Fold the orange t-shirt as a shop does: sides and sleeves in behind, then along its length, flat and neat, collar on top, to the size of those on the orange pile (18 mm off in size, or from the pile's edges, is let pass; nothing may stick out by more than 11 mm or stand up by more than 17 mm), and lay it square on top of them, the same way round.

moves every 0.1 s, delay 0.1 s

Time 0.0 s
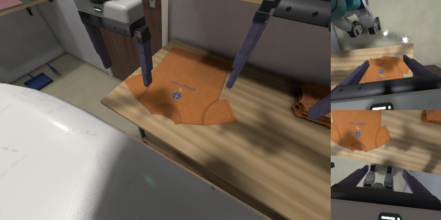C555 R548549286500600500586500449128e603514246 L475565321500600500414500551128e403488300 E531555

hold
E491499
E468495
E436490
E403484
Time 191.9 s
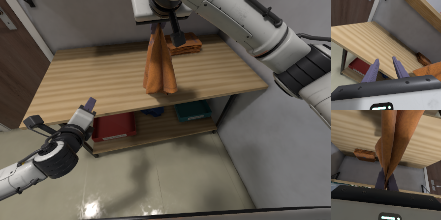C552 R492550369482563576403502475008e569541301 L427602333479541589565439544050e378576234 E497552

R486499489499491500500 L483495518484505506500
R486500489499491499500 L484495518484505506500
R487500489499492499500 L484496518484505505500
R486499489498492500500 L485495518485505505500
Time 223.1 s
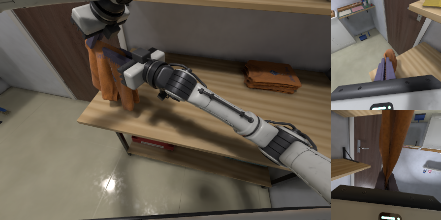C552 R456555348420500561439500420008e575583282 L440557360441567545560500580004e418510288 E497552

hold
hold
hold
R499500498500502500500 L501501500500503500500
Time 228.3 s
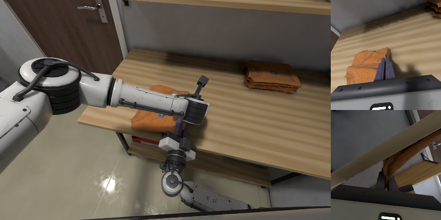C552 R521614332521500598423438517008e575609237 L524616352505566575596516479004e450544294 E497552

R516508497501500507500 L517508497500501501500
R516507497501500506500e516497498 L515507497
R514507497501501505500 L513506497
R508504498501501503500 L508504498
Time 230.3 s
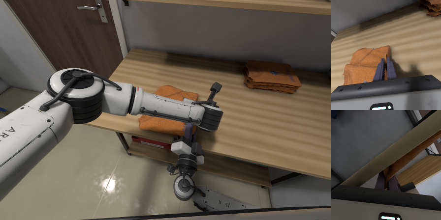C552 R530618330522500598431429516008e583608234 L533620350505566575596518478019e460548292 E497552

R500497500 L500498500
L500498500
R500499500
hold
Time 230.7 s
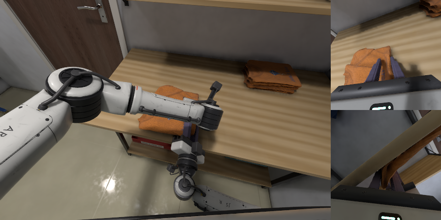C552 R530617330522500598431429516028e583608234 L533619350505566575596518478035e460548292 E497552

hold
hold
R506499498 L503495499
R511498496 L506490498
R513496495 L507487497
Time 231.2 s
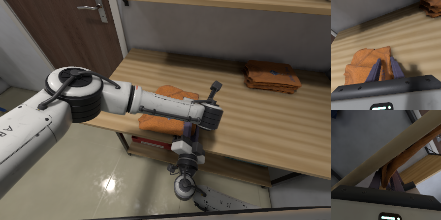C552 R531616330522500598431429516028e584608234 L533618350505566575596518478035e460547292 E497552

R512495496 L506487496e505491500
R512495496 L505488497e504491500
R512494496 L505488498e504493500
R513493497500500500500 L504489498e502495500
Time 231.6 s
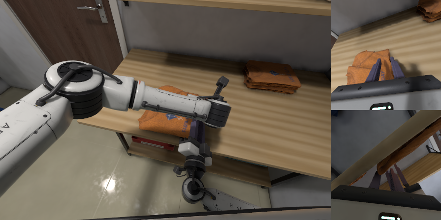C552 R536615328522500598431429516028e590606232 L536613348505566575596518478035e462544292 E497552

R512491498498500502500 L502490498e500495501
R512489498497499503500 L501491499499500500500e499494501
R512487499496499504500 L499493500497500500500e498495501
R512485499495500505500 L498493500495500500500e496493502
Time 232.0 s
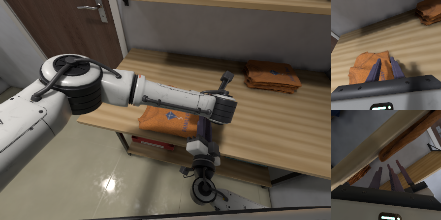C552 R541611327521504598433428517028e596603230 L537608347505566575596517478035e462541292 E497552

R511486500495500505500e512496500 L496495500494500500500
R510488501495500505500 L494494500493500500500
R508490502495501507500 L492493500493500499500
R507495504495502509500 L489495501493500499500
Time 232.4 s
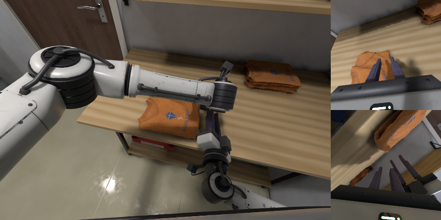C552 R546605327519513597438424522028e601600230 L535605347505572569596516477035e459538293 E497552

R507496507495503510500 L489495501493500500500
R508496510494504511500 L487495501492500500500
R508496512494504511500 L485495502492500500500
R507497513494503511500 L483495502493500500500
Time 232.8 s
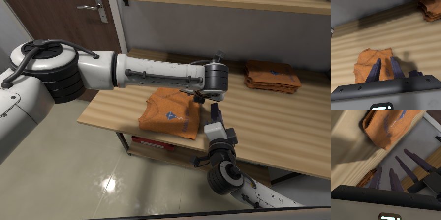C552 R549603330521524595452418531028e601600232 L530603348506580560596512475035e454536294 E497552

R506498513494503511500 L483495502493500500500
R506499512494503511500 L482495502492500500500
R505499512494503511500 L482496503492500499500
R503499509494503512500 L481497502492500499500
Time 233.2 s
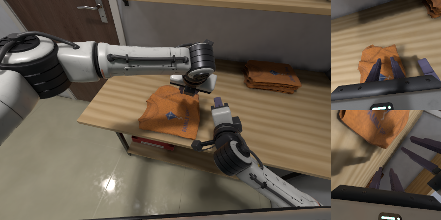C552 R552602335520536591467415541028e600601236 L523601349506586551596509474035e447534295 E497552

R502500506495503511500e497499510 L482497502493500500500
R501500503497502506500e509491516 L489498501496500500500
R501500501499501502500e520481523
Re524476525
